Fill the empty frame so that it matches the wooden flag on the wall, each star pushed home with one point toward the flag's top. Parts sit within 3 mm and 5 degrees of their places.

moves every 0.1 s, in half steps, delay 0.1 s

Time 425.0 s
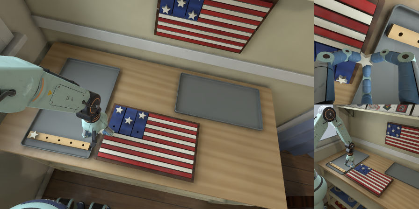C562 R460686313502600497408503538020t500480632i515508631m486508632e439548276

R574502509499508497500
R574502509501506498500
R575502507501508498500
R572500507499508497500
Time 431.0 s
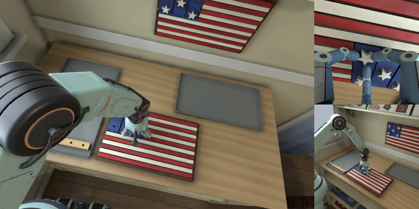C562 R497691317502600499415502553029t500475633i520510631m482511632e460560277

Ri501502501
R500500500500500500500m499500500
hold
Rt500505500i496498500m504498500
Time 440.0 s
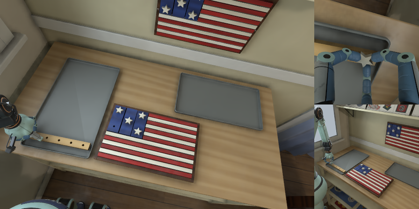C562 R387696310500600500411500546021t500478633i516509633m486509633e399551282

Rt500505497i495497497
Rt500505498m502498498
Ri498497499
Rt500504499
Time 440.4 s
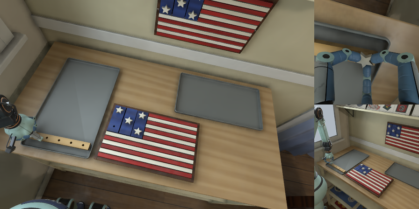C562 R387696310500600500411500546019t500480632i513509631m486509632e399551282

Ri499496499m501497499
hold
R500498500
R500496500
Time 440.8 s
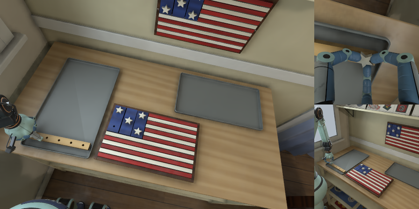C562 R387696310500600500411500546019t500480633i513509632m486509632e399551282

R500492500
R500490500
R501488498i500495498
R501486498
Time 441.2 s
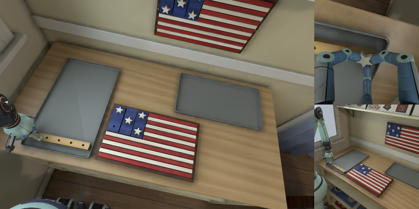C562 R387694310500600500411500546019t500480633i513509632m486509632e399550281

R500484500t500504498m500496500
R500482500
R500484500
hold
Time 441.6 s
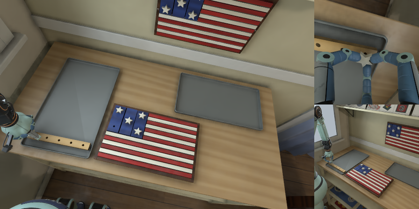C562 R388690309500600500411500546019t500479633i513508632m486509632e400547278

hold
hold
R504494501
R509486501
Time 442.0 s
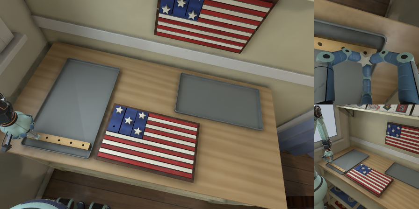C562 R388689310500600500411500546019t500479633i514508632m486508632e401547278

R519484503
R532486507
R545490508498502499500
R555494511499502497500
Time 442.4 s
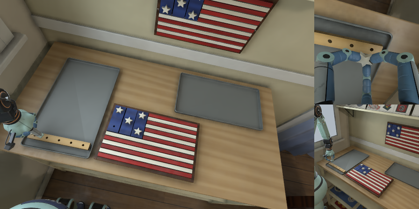C562 R395686311500600499411500546019t500479633i514508632m486508632e405545276

R561498510
R565500510
R567498511499502497500t500505497i500496499m500497499
R567496511
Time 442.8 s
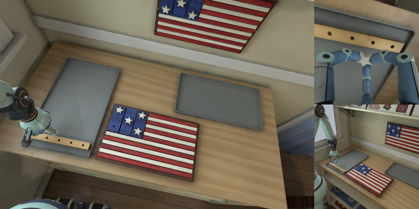C562 R409686313501600499412501547019t500479633i514508632m486508632e412544277

R569498512499502497500
R569502512
R569502512499502497500
R570502511
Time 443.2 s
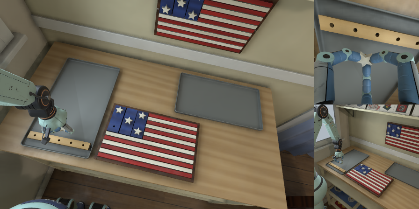C562 R422686315502600499412502548019t500479633i514508632m486508632e418545277

R570500511501502498500
R570500511
R567502511499502497500
R565504510
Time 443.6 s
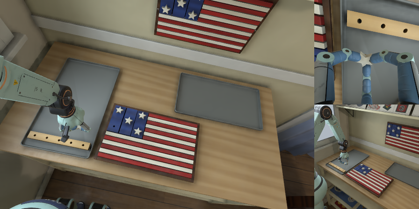C562 R439686318502600499413503550019t500479633i514508632m486508632e428547278

R567502511499502497500
R567502511
R566500513499502497500
R566500513
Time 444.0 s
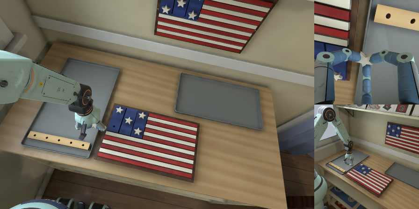C562 R454686320503600498414504551019t500479633i514508632m486508632e436549279

R564502512
R559506508501502498500
R548508508
R534512506
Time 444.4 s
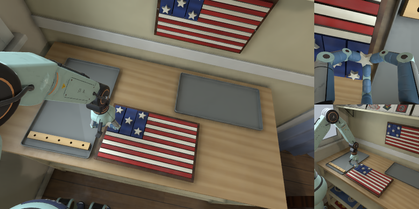C562 R467687323504600498414504552019t500479633i514508632m486508632e443552280

R519514503499500497500
R509510504
R503506502
hold
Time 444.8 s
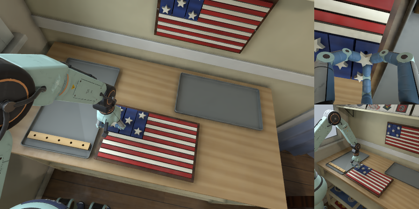C562 R469690323505600498414505552019t500479633i514508632m486508632e444555282

hold
R498504496498500503500
R497508493497498505500
R499506497498498503500
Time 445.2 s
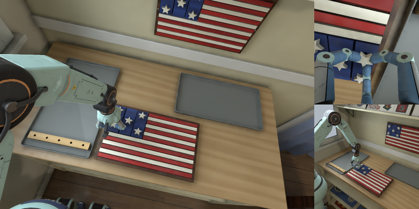C562 R469691323503600497414504551019t500479633i514508632m486508632e445555282

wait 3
R498500499
hold
R498502499
R500504500
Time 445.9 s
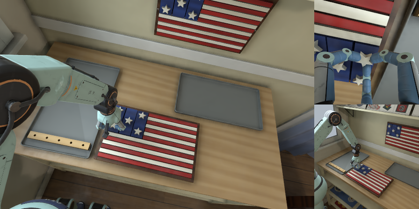C562 R469691322503600496414504551019t500479633i514508632m486508632e445556282

R500506500
R500508500
hold
hold
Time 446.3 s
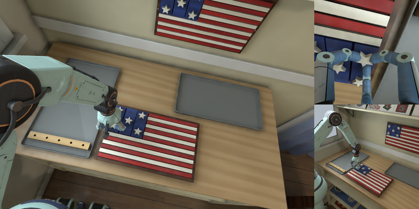C562 R469692322502600496414504551019t500479633i514508632m486508632e445556283

hold
R500504500
R502508501
R502508501
R502508501
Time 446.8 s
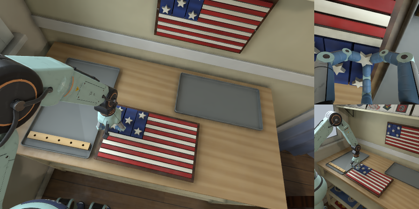C562 R469693322502600496414504551019t500479633i514508632m486508632e446557284

R499508502
R499506502
R500506500
R500506500
hold
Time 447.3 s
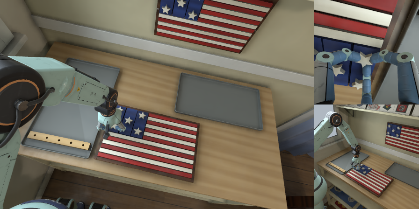C562 R469694323503600497414504551019t500479633i514508631m487508631e446558284

hold
R500504500t500503499i500498500m500499500
R498502499t500500501i499500500m501500500
R498500499t500498500i502501500m498501500
Rt500495500i504502500m496502500
R500494500501500503500i505502500
R503488499502500504500m497502500
R504486498505500503500t500501500i503502501m496502501
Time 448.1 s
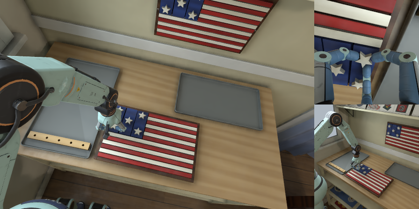C562 R469693323501600497414503551027t500474633i517510631m484510631e446557284

R505488496505500503500
Ri502501501
Rm498501501
R500500500
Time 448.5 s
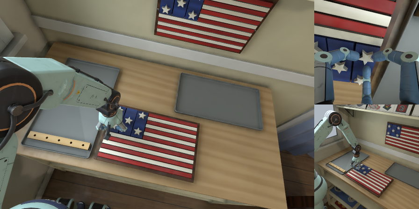C562 R470691322500600499414500551031t500476633i520512632m480511632e447555281

hold
Rt500506500i496498500m504497500
hold
R500498500i496498500m505497500
Rt500504500i496497500m505498500
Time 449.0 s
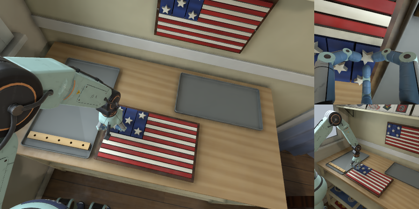C562 R470691322500600499414500551022t500481633i517510633m483509633e447555281

R500500500t500503500i496497500m505498500
R500504500t500504500i496497500m505497500
R502508501503500499500t500504500i496498500m505497500
R502512501t500504500i495498500m505497500
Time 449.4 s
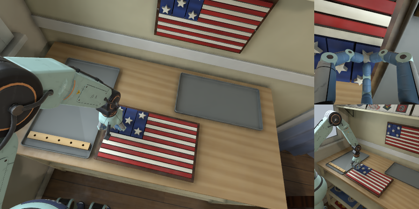C562 R470691322500600500414500551011t500486632i512507632m489506633e447555282

R501514498500500500500t500504500i496498500m504497500
R500518500t500504501i501501501m504498501
R498522499t500503501i503501501m503498501
R497526501t500503501m503498501
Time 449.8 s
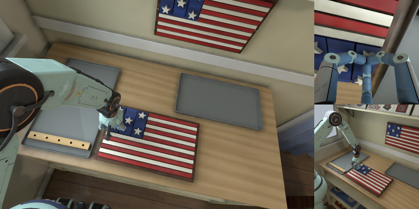C562 R470692322500600501414500551001t500491631i509506631m495504631e447556282

R496530499t500502502m502498502
hold
hold
R496530499
Rm498500502
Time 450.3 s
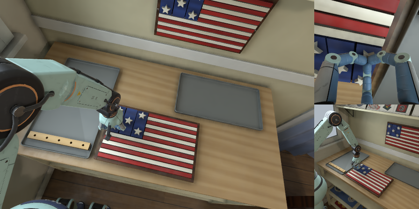C562 R470692322501600501414500551001t500492630i510506630m495504630e447556282

hold
Rt500499501i500500501m500499500
Rt500501500i496497499m504496498
Rt500504498i493495496m508494495
R497526498i493496497
R497518498
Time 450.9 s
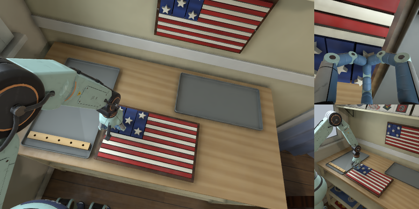C562 R470693323500600501414500551000t500492628i509504628m495503628e447556282

R499508497
R499500497
R499494497
R498490499t500505498i494497496
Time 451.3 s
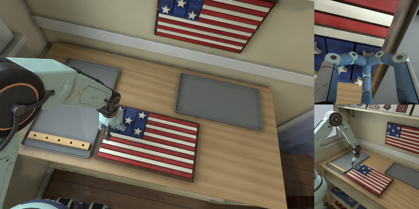C562 R470692322500600500414500551000t500492629i507503629m495503629e447556282

R500490500t500502503i499500504m501499503
hold
Rt500503501i497499502
Rt500502499m501499499
